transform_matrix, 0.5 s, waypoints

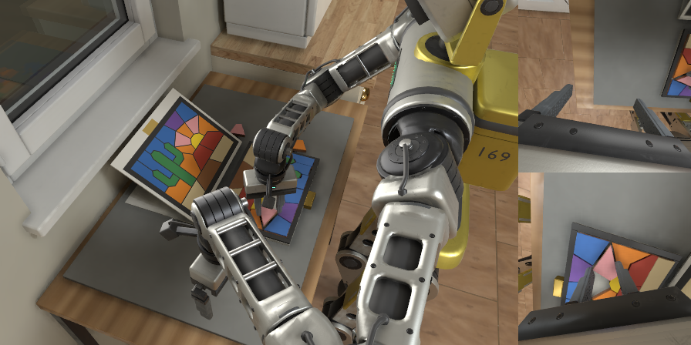R 303 78 53, 0 0 -100, 87 49 0, 38. L 296 341 170, 1 0 -100, -18 -98 0, 110. Base. Camera 132 637 839, 22 -63 -75, -94 -33 0
right matrix: -0.493 0.870 0.002 0.303 0.870 0.493 0.000 0.078 -0.001 0.002 -1.000 0.053; gripper: 0.038
left matrix: 0.984 -0.176 0.007 0.296 -0.176 -0.984 -0.002 0.341 0.007 0.000 -1.000 0.170; gripper: 0.110
base: 0.000 0.000 0.000

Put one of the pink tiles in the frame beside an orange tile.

right matrix: -0.493 0.870 0.005 0.303 0.870 0.493 -0.007 0.079 -0.009 0.001 -1.000 0.051; gripper: 0.035
